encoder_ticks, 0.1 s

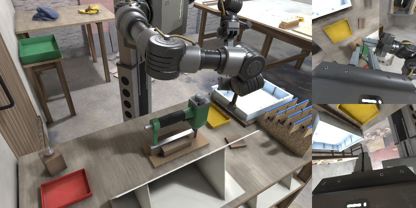R joints 90 42 -96 88 -64 51 26, 490 -178 218, -41 70 -58, -86 -50 0, 3. L joints 121 2 -105 114 -44 -7 -124, 456 -117 312, 29 -50 -81, 41 -70 58, 26. Torso joints 755. Base. Camera 635 -946 687, -42 67 -61, 84 54 1
3069,2521,960,3044,1325,2633,2343,3,3424,2069,851,3341,1548,1973,639,26,755,0,0,2048

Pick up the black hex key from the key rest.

3068,2522,960,3044,1325,2634,2343,0,3381,2033,831,3298,1559,1945,613,26,755,0,0,2048
